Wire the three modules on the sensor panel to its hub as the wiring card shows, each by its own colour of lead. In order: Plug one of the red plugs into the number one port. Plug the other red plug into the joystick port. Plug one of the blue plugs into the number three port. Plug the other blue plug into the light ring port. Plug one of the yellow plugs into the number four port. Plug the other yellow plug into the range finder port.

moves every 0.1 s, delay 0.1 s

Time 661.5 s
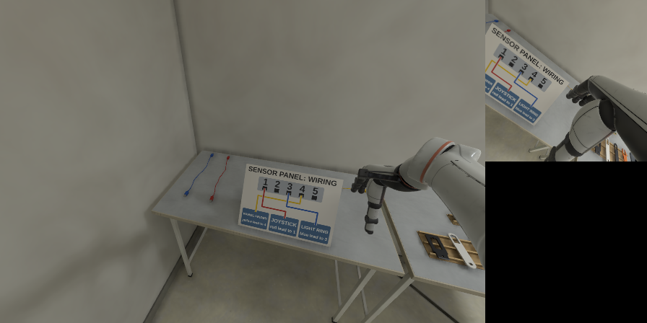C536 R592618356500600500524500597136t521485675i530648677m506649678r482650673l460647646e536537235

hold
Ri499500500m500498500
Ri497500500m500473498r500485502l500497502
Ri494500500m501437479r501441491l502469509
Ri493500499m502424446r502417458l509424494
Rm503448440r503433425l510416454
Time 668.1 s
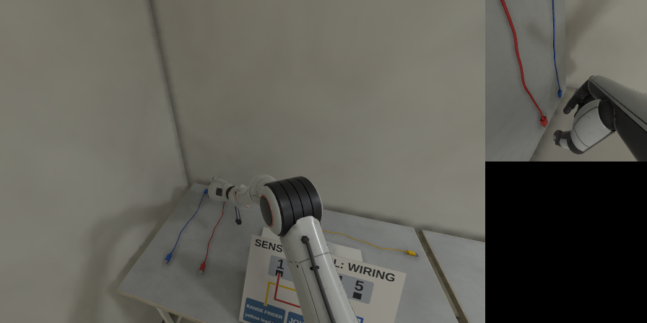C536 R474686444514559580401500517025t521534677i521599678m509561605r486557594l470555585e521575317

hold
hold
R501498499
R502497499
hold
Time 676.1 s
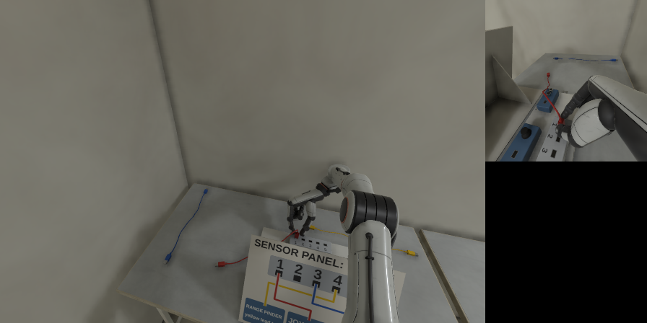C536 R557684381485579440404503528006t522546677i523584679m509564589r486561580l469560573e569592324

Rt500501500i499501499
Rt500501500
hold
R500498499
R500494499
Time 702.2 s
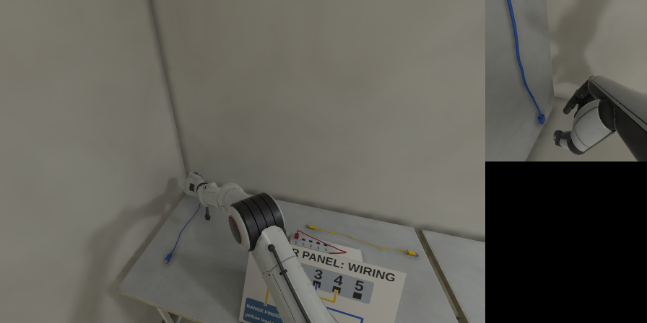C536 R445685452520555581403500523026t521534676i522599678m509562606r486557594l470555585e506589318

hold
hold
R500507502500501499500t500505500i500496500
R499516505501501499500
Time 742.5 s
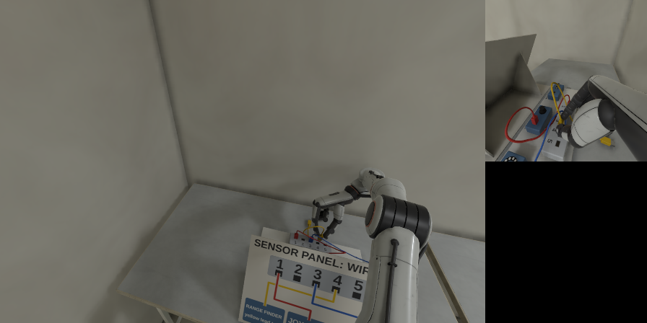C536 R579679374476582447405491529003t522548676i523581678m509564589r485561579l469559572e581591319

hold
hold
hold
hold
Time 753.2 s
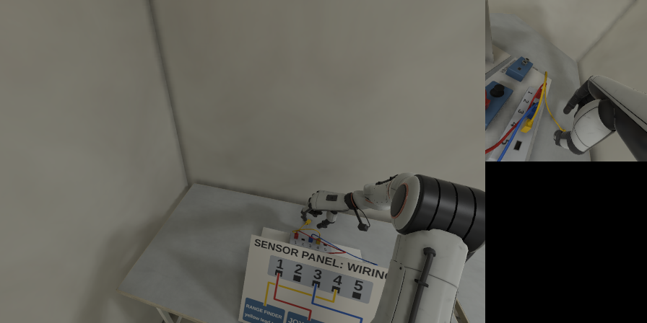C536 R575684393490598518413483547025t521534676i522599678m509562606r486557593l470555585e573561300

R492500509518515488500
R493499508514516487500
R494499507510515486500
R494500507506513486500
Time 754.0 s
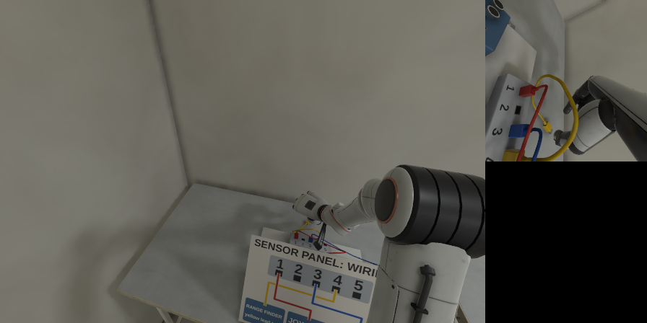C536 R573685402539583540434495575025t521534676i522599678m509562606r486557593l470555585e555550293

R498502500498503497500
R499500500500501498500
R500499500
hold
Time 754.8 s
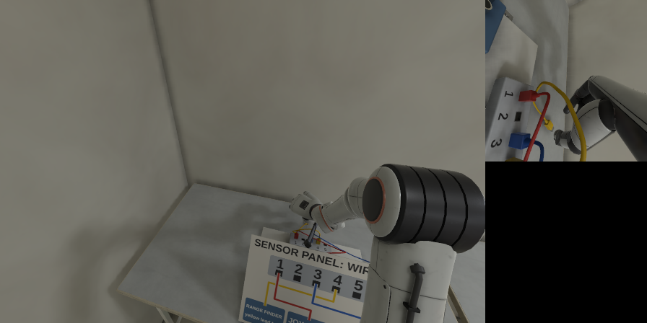C536 R573688403545582535438500579022t521537676i522598678m509561606r486557593l470555585e554551295

R505517504t500503500i500497500
R504515502t500503500i500497500
R503512501t500503500
R502510500t500503500i500497500
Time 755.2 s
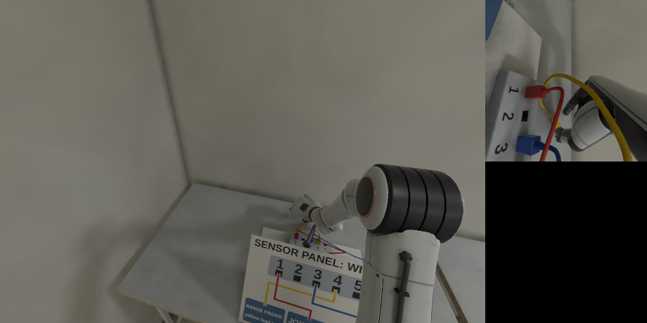C536 R575695404545583534440500580016t522541676i522595678m509561606r486557593l470555585e556555300

R501508499t500503500i500497500
R500506499t500503500i500497500
R500504499t500503500i500497500
R499502500t500503500i500497500
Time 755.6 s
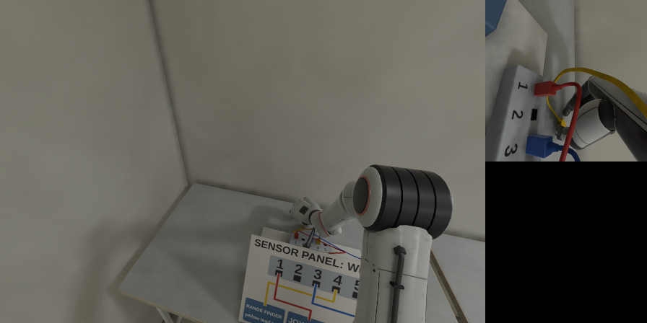C536 R575699405545582534439500580011t521545676i522591678m509561606r486557593l470555585e557557303

R498502501t500504500i500497500
Rt500504500i500497500
Rt501504500i500497501
Rt501504500
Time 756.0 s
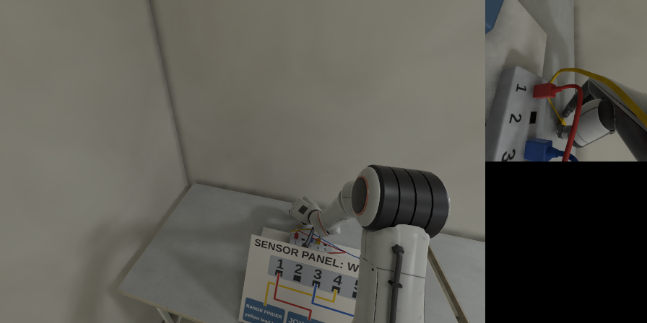C536 R575699406545582535439500580005t521548677i522588677m509561606r486557593l470555585e556557303

Rt500504500i500496500
Rt500499500
R501501499t501505498i501493498m500500499r500500499l500501499
R501500498t502511496i502488496m500500496r500500496l501500496
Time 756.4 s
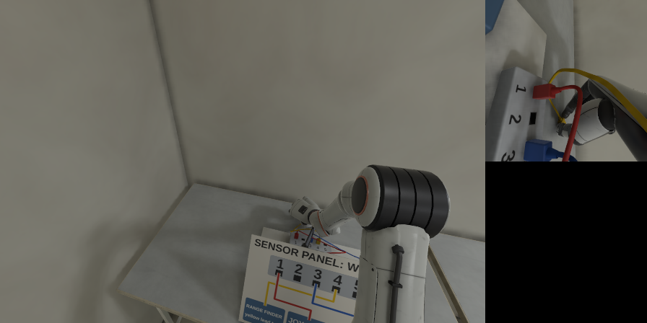C536 R575698406545582535439499579003t521550677i522586678m509561606r486557593l470555585e556557303

R501499498t502515495i503485495m500499495l501501496
Rm500500495r500500496l501501496
R500498499t501511497i501489497m500500495r500500496l501501496
R500497499t501506498i500493498m500500495r500501496
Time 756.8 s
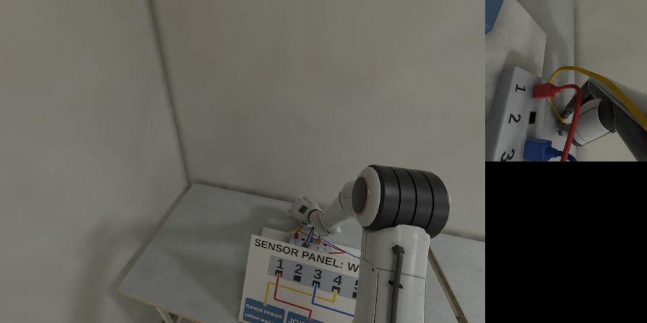C536 R575698405545582534439500579000t521552676i523584678m509561601r486557589l470556581e556557303

R500494499t501505499i500495499m500500496r500501496l500501497
R500492499m500500496r500501496l500501497
R500492499m500500496r500501496l500501497
Ri501495498m500501496l500501497
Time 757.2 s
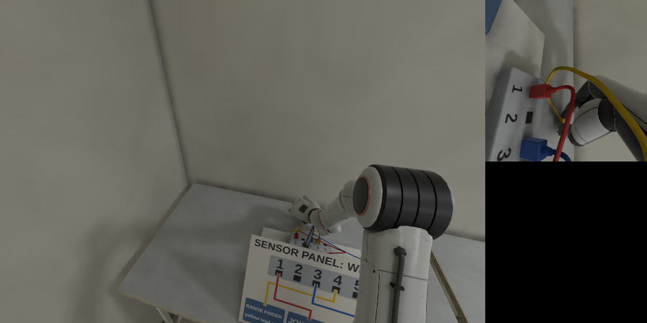C536 R575697405545582534439500580001t521551676i522584678m509562595r486558584l470557576e556556301

Rr499502498l500501498
hold
hold
R500495499501500500500
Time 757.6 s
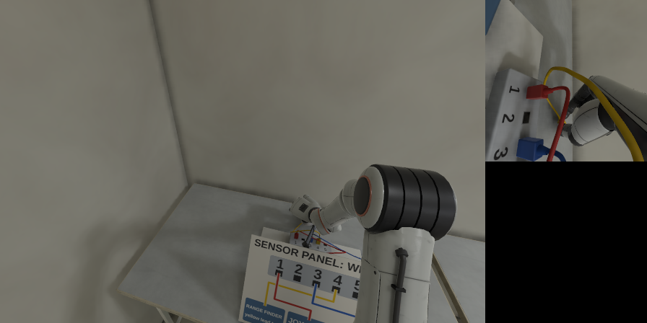C536 R575696405545582534439500580001t521551676i523584678m510563591r486560581l469559573e556556301

R499488498502500499500
R497483497502498501500
R495482496503496504500
R495483495503494508500t502507498i501494499m500501499r500501499
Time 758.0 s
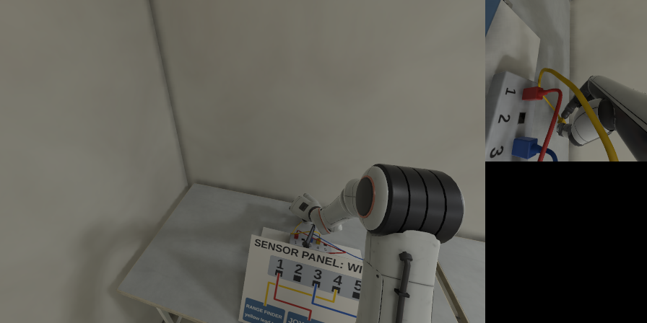C536 R574691405544582537438497578001t521551676i523584678m510563591r486560581l469559573e556553297

R493483493502491511500t502509497i501493498m500501498
R492483492500490513500t502510497i501491497l500501499
R490484491497489514500t501511497i501489497
R488484490494487514500t502513496i502488496
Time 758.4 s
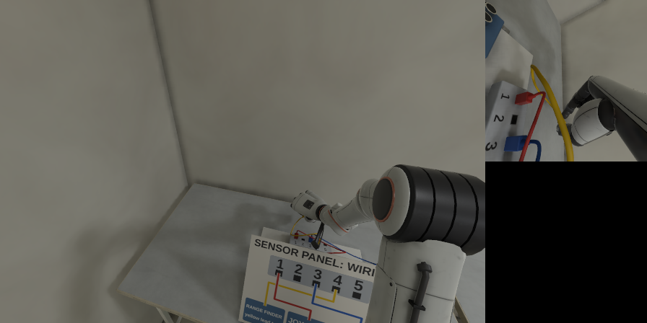C536 R570684403528585544431487571001t522551676i523584678m510564590r486560580l469559573e558551293

R486484487491487514500t502514496i502487496
R484483486488487513500
R482483485485487511500
R480483482482487510500
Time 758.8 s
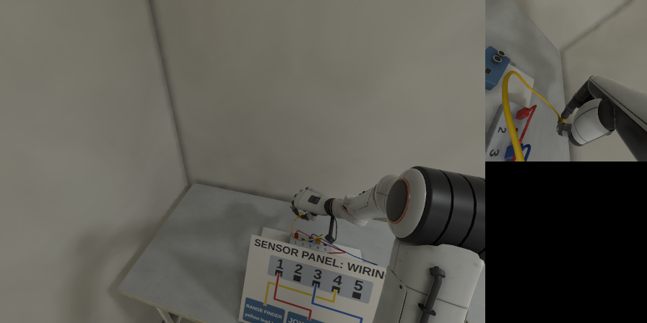C536 R562678398503593536421480559001t521551676i523583678m510564589r486561580l469560572e561550291

R478484478479487510500
R477484476476488510500
R478486475475490509500
R478489475474491509500
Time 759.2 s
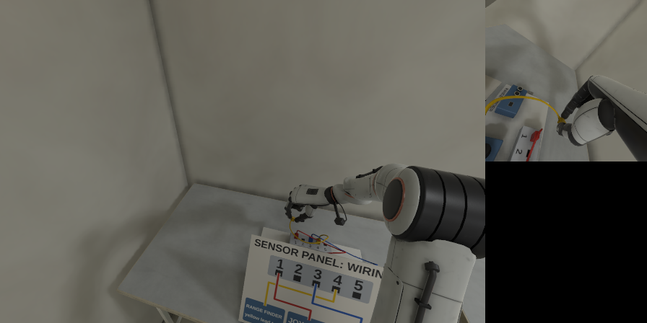C536 R552671388486599507414484548001t521551676i523583678m510564589r486561580l469560572e562552294

R479494475473492509500
R482499478474493509500
R484503480474494510500
R486508482474493511500
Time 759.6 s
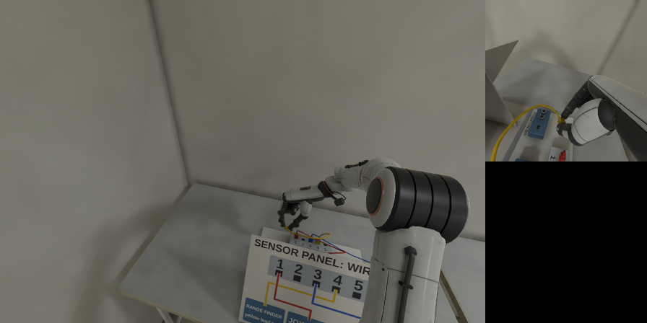C536 R543668376475592469410490543001t521551676i523583678m510564589r486561580l469560572e562559303

R488514484474492511500
R490520487476492511500
R493524492480492510500
R496523495485492508500
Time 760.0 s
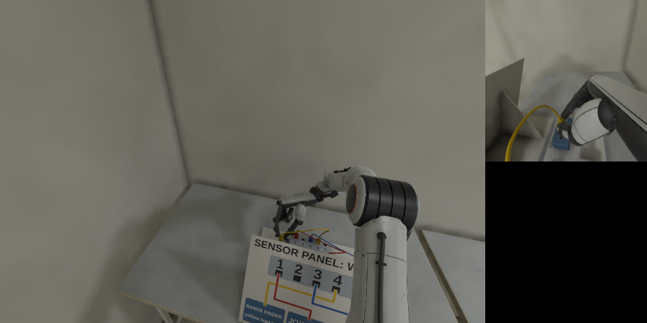C536 R537672367468570436407491536001t521551676i523583678m510564589r486561580l469560572e564576317

R497519497490494505500
R498512498495496502500
hold
Rt502513496i501489496r499501499
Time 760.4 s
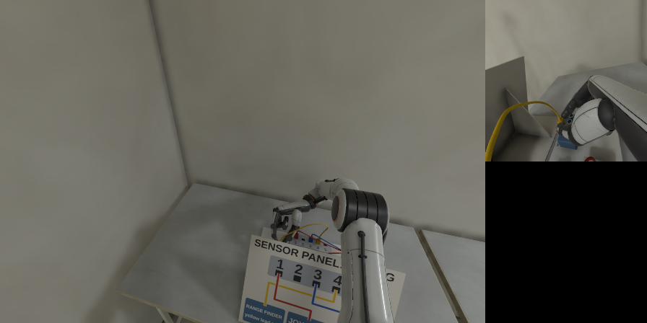C536 R535680365470557423405489529001t521551676i523583678m510564589r486561580l469560572e564593326

Rt502508498i501494498
Rt502506498i501496499
R501501500499500499500
R501505500498500498500r500500501l501499501
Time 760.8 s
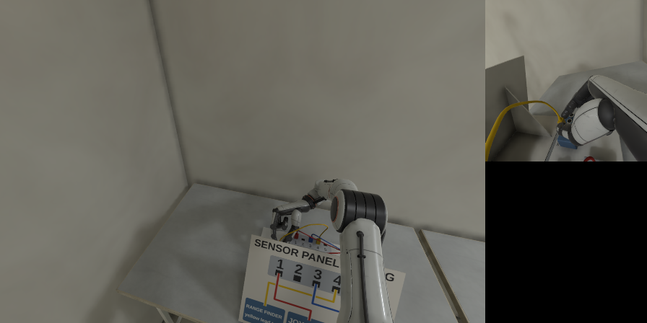C536 R536680365470557423405489529002t522551676i523584678m510564589r485561579l469560572e564593326

R500507500499500498500i500494498m500500501
R500506499
R500505499500500499500
R500505499
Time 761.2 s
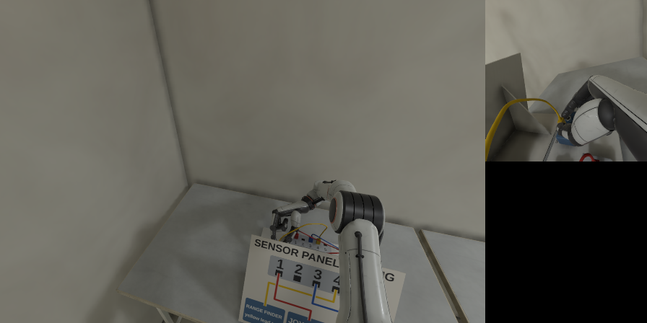C536 R536682366471556422405491529002t522551676i522584678m510564590r485561580l469559573e564595327

R500505499
R501504499
R501504498t499505499
R500504498t498506498i501492498r500500499
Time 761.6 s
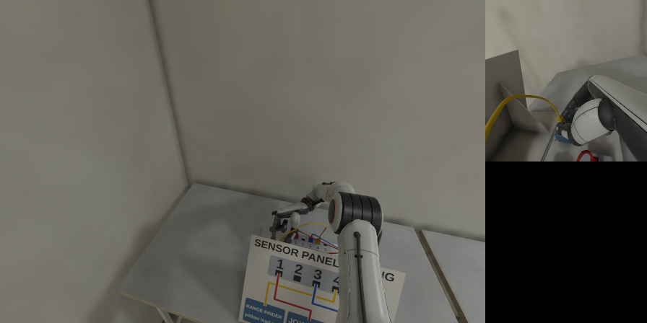C536 R536685366472556422405492529001t524552676i522585678m510564590r485561580l469559573e564596327

R500503498t498508498i502491497m499500499
Rt498509497i502489497l500500499
R501501498t498510497i502488496
Rt498512496i501487496
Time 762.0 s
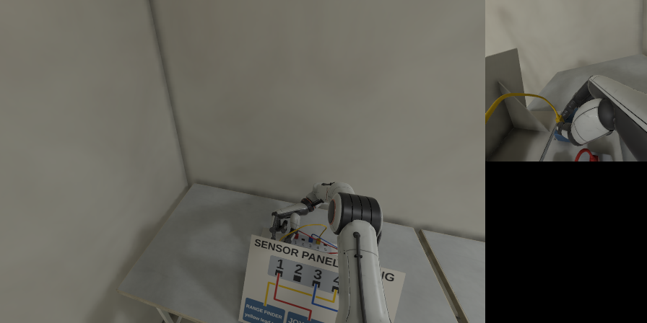C536 R536686366472556422405492529000t524552676i523584678m509564589r486561580l469559573e564597328

Ri502486496
Rt498512496
Rr500501499l501501500
hold
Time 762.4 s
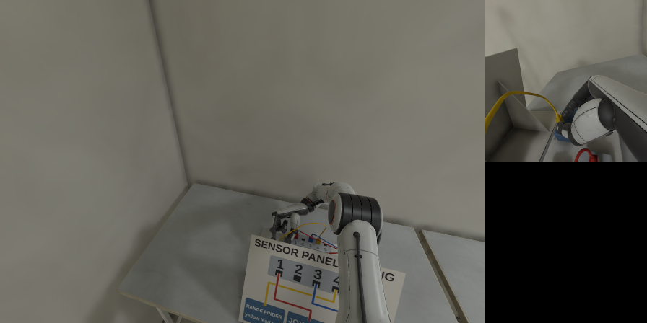C536 R536686366472556422405492529000t524553676i523584678m509564589r486561580l468559572e565597328

hold
hold
R500497498
R500493498
R500488498t498510497i501489496
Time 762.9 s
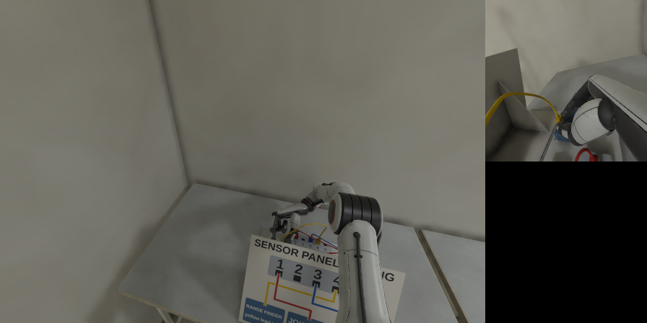C536 R536685366472556422405492529000t523553676i523583678m509564589r486561579l469560572e564596327

R500486499t500505499i500493498
R500491499t501499501i499501501r500500501l501499501
Rt501500500i500500501m500500501
Rt501498502i500502502m500498516r500496514l501496512
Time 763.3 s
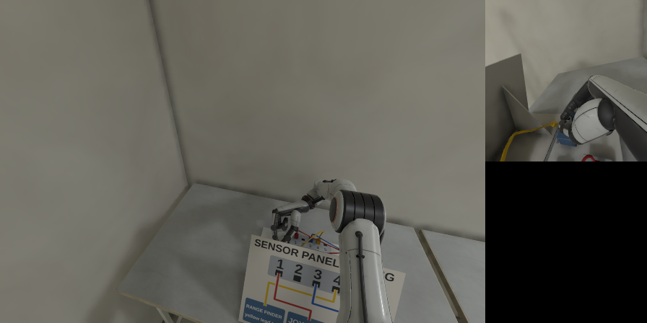C536 R536681366472556422405492529000t521558675i523578677m509564589r486561579l469559572e564593326

R501499499t500499502i500499501
Rt500500502i500498501m500500512l501498509
Rt500504500i500495500
R500499499t500502499i500498499
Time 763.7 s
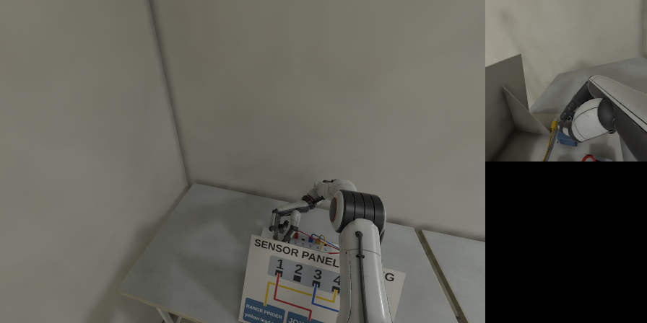C536 R536681366472556422405492529000t521556677i523578678m509561605r486557593l470555584e564593326

Rt500508497i501492497m500500498r500500498l500501498
Rt501508498m500499495r500500496l501500496
R500498499502499500500t501506499i501495499m500500497r500500497l501500497
R500496499505496501500t500499500i500501500r500500499l501500500
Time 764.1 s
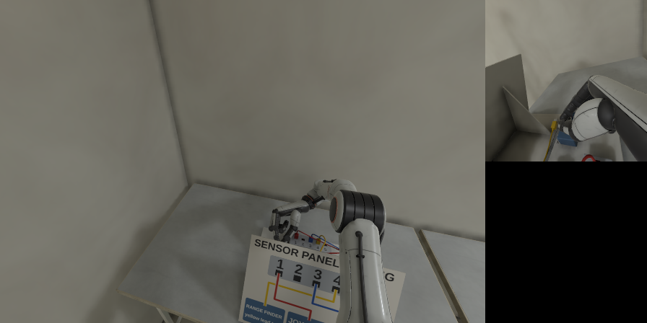C536 R536681366472556422405492529000t521559676i523576678m509561602r486557591l470555582e564593326

R499493499509492501500t500491500i499508500m500500503r500500503l500500502
R498491499513488502500t500488500i499511500m500500503l500500503
R497489499516485503500i499509500m500500503r500500503
R498489499518482503500
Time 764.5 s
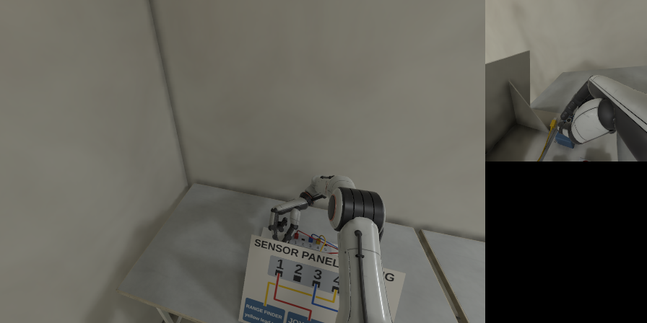C536 R536679366479565427402487517000t521551676i523582678m509562604r486557593l470555583e562590326

R498490499518480504500
R498492498517480505500
R499494498517479506500
R500495498516479506500
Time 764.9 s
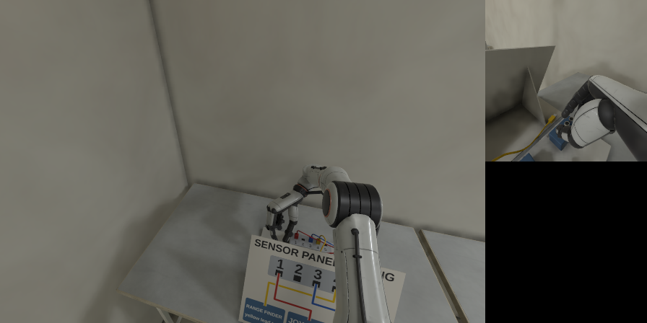C536 R536676367493582443403481484006t521547676i522586678m509562606r486557594l470555584e556582323

R501496498515478507500
R502498497514478507500
R503500496514477507500
R504502495513477508500
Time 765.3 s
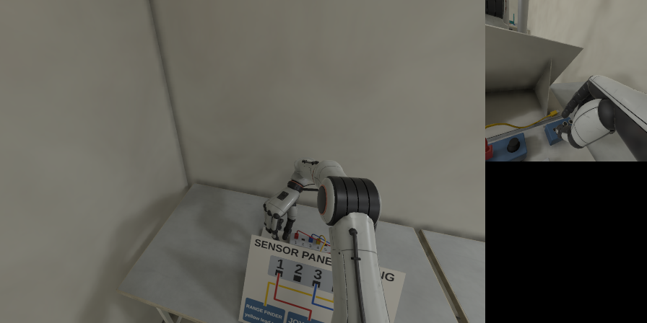C536 R536676367500593464416480449006t521546676i522586678m509562606r486557594l470555585e551577320

R507503494513477509500
R509504491512477509500
R512504486513477510500
R516506481513478510500
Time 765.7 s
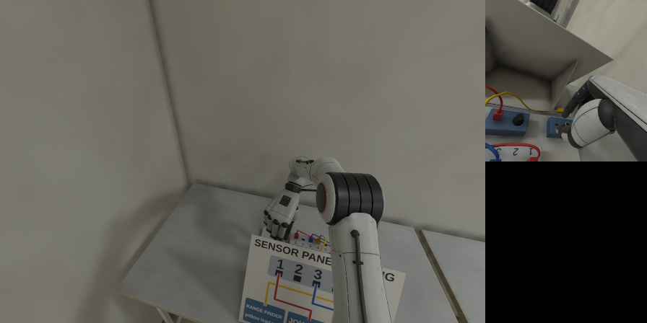C536 R539678366497598482442484420006t521546676i522586678m509562606r486557594l470555585e549571317

R520506475513478509500
R522507470514478509500
R522507468515478508500
R520508469516479506500
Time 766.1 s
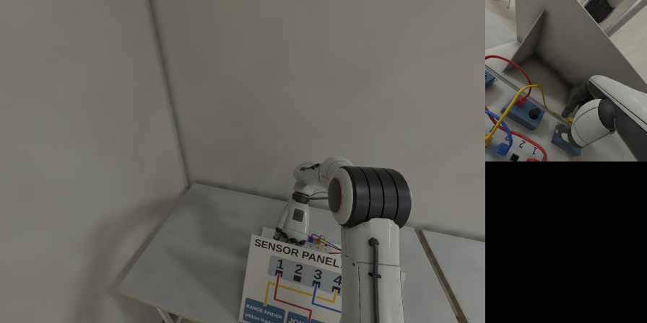C536 R547682356483599502477498403006t521546676i522586678m509562606r486557594l470555585e550556303

R516508474516479504500
R510508481514481502500
R505506488512484501500
R501505493509487500500
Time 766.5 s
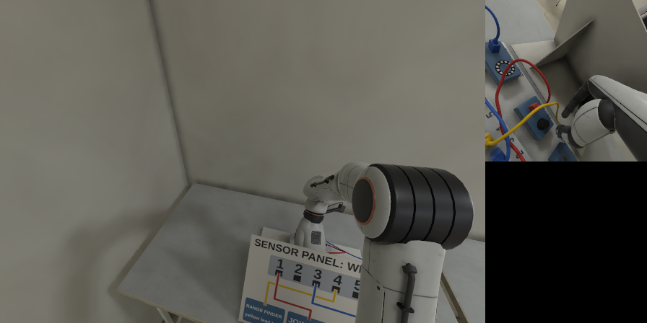C536 R552686348475595517503518402006t521546676i522586678m509562606r486557594l470555585e550549293

R500502497505492500500
R500501499
R500500500500499499500
hold
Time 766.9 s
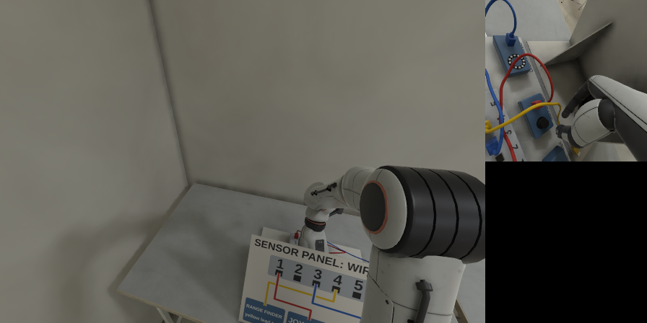C536 R552687346471593522516527405006t521546676i522586678m509562606r486557594l470555585e549546288

R500499499
R499501499
R494506500
R490510500
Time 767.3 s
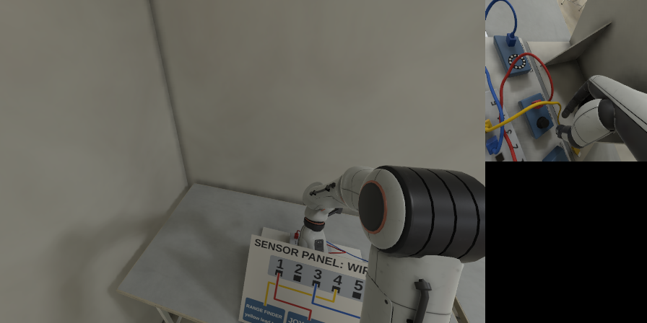C536 R552688347472594521516527405006t521546676i522586678m509562606r486557594l470555585e548547289

R492512499
R495511498
R499510497
R501508497
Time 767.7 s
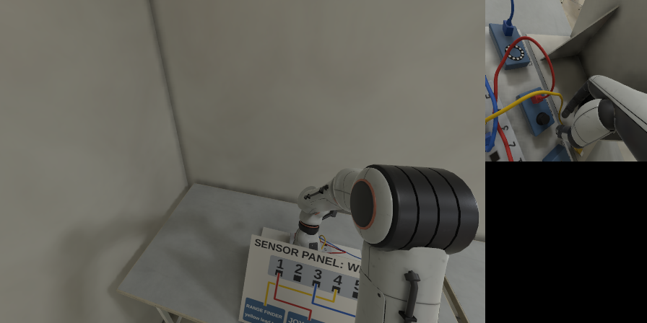C536 R549692347472594521516526405006t521546676i522586678m509562606r486557594l470555585e548548292

R502505498
R502502498
hold
hold
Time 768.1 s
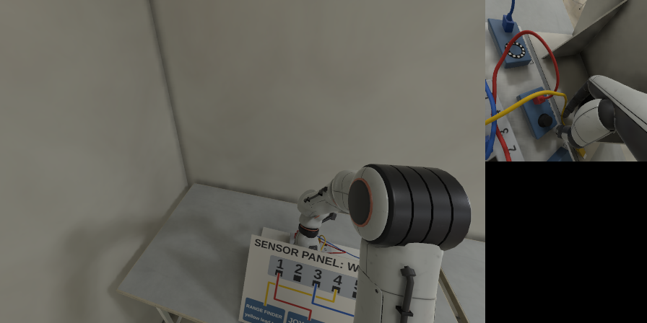C536 R549695346472594521516527405006t521546676i522586678m509562606r486557594l470555585e548549293

hold
Rt500505500i500497500
R500500499
Rt500505500i500496500
Rt500504500i500496500
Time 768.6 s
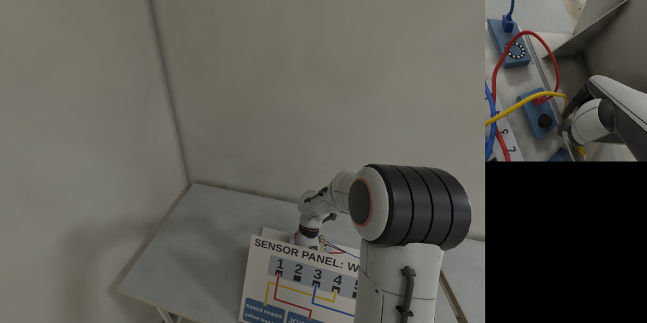C536 R549695346472594521516527405000t521551677i522583678m509562606r486557594l470555585e548549293

Rt500504500i500496500
Rt500504500i501496500
Rt500504500i501495500
Rt500504500i501495500
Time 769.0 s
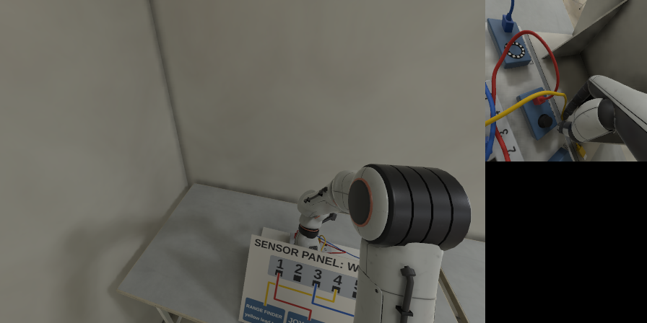C536 R549695346472594521516527405000t522555677i523579678m509562606r486557594l470555585e548549293

Rt499505500i500495500
Rt500506499i501494499
Rt500508499i501493498
Rt500507498m500500499r500500499
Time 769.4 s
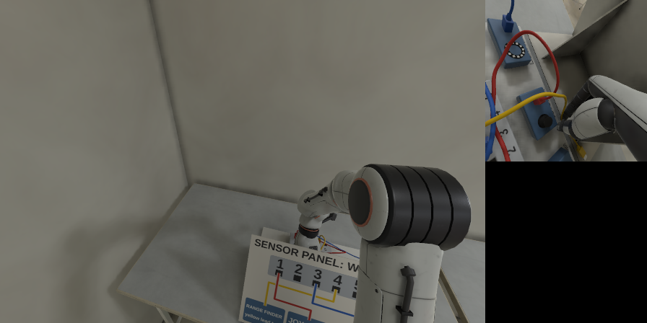C536 R549695346472594521516527405000t522557678i523577679m509562606r486557594l470555585e548549293

Rt500511496i501489496m500500496r500500497l500500498
Rt501515495i503483495m500499495r500500496l501500496
Rt501516495m500500495r500500496l501501496
Ri503484495m500500495r500500496l501501496
Rt500517495i502485495m500500496r500500496l501501496
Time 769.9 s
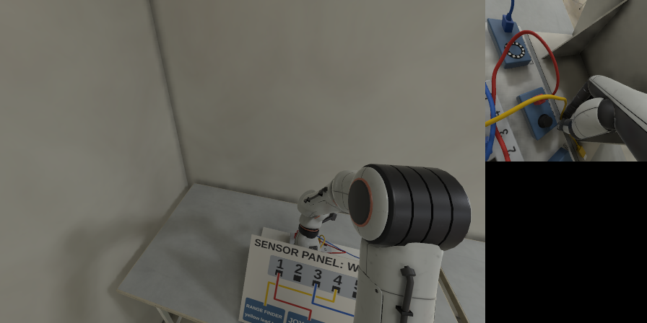C536 R549695346472594521516527405000t522557678i524574679m509562600r486557589l470556580e548549293

Rt500517494m500500496r500501496
Rm500500496r500501496l500501497
Rm500500496r500501496l500501497
Ri503485495m500500496r499501496l500501497
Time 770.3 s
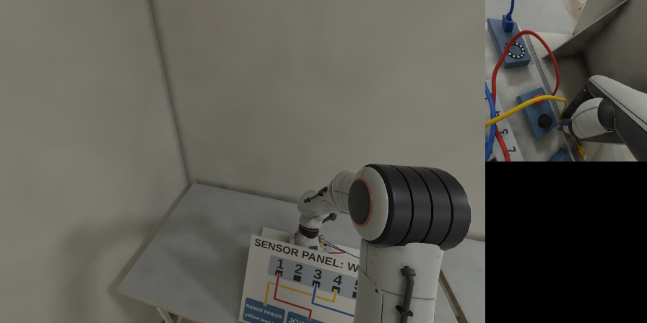C536 R549695346472594521516527405000t522557678i523574679m509562594r486558584l470557576e548549293

R500498499500501501500m500501496r499501497l500501497
R500494500499503501500r499502498
R500487503497506502500m500502498r500502498l500501499
R499477506494510505500
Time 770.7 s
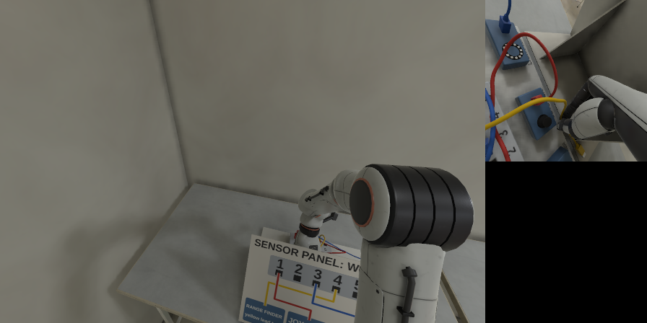C536 R549693346472594521511525404000t523557678i525574679m509563589r486560580l469559573e549549293

R499469509493512507500r500502499
R499464512492513509500
R498461515493513509500
R497459518494512509500
